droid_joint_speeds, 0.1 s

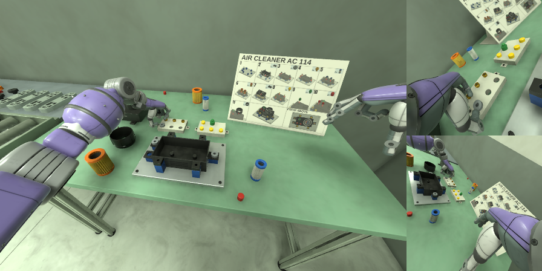R joints 109 91 -58 116 99 -72 1, 439 -350 1052, -1 0 -100, 90 43 -1, 96, tips 15 -12 123, 23 106 124, 6 106 125, -10 41 66. L joints 94 26 -43 55 63 -66 -20, 707 189 883, 2 -1 -100, -83 56 -2, 20, tips 17 -22 106, 17 -72 108, 6 -44 74, -10 -41 66. Torso joints 379. Base. Head 0 41. Camera 186 0 1266, 75 0 -66, 0 -100 0

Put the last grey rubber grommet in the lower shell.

[0.00, 0.00, 0.00, 0.00, 0.00, 0.00, 0.00, 0.00, 0.000, 0.000, 0.000, 0.000, 0.000, 0.000, 0.000, 0.000, 0.000, 0.000, 0.000, 0.000, 0.01, -0.01, 0.00, -0.03, 0.01, 0.00, -0.02, 0.78, 0.000, 0.000, 0.000, 0.000, 0.000, 0.000, 0.000, 0.000, 0.000, 0.000, 0.000, 0.000, 0.000, 0.000, 0.000, 0.00, 0.00, 0.00]
